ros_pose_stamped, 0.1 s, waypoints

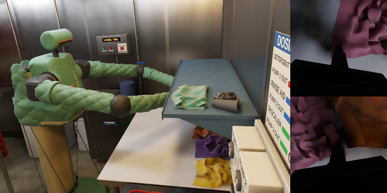R 991 151 917, 53 7 -85, 6 -100 -5, 0. L 947 336 917, 47 -4 -88, 1 -100 5, 0. Base. Camera 1104 -1336 1646, -29 89 -34, 96 28 -8
right_pose: {position: {x: 0.9915, y: 0.1507, z: 0.9168}, orientation: {x: -0.961, y: -0.021, z: -0.274, w: 0.032}}
right_gripper: {position: 0.0000}
left_pose: {position: {x: 0.9470, y: 0.3355, z: 0.9173}, orientation: {x: 0.969, y: 0.012, z: 0.244, w: 0.021}}
left_gripper: {position: 0.0000}
base: {forward: 0.0000, left: 0.0000, turn_left: 0.000}

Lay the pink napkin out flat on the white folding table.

right_pose: {position: {x: 0.9923, y: 0.1503, z: 0.9156}, orientation: {x: -0.961, y: -0.021, z: -0.272, w: 0.029}}
left_pose: {position: {x: 0.9475, y: 0.3356, z: 0.9154}, orientation: {x: 0.970, y: 0.012, z: 0.244, w: 0.021}}
left_gripper: {position: 0.0002}
base: {forward: -0.0002, left: 0.0000, turn_left: 0.000}
